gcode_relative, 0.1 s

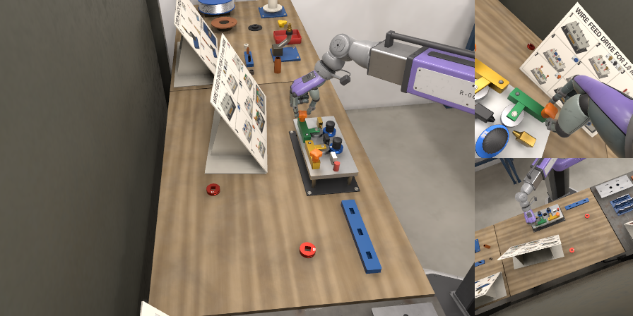R 449 -486 119, 0 0 -100, 99 -13 0, 9, tips 9 26 122, 20 65 123, 7 35 80, -8 31 74, -17 32 64. Base. Camera 822 462 834, -12 -74 -67, -98 21 -5

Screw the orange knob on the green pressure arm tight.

G91 G1 X0.0 Y0.0 Z0.0 A0.0 B0.0 C0.0 S0.0
M100 (thumb) -1.0 -6.3 2.0
M100 (index) -1.5 6.4 1.4
